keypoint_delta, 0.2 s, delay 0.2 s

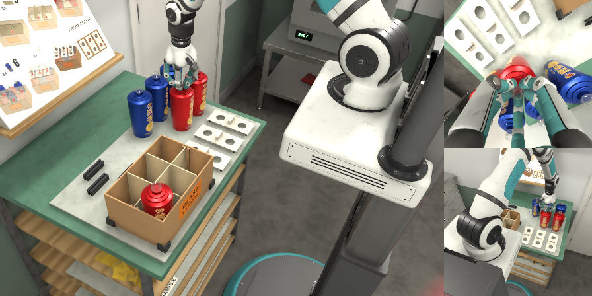R -84 770 1104, 0 100 0, -89 0 45, 18, tips 0 -17 146, 15 -5 147, 10 13 146, -10 14 147, -17 -5 146. Base. Camera 967, 4 69 72, 100 -6 0

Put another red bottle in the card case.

R502453490506501497494501503t500529479i461512464m478468467r525465463l539511466 B500500500
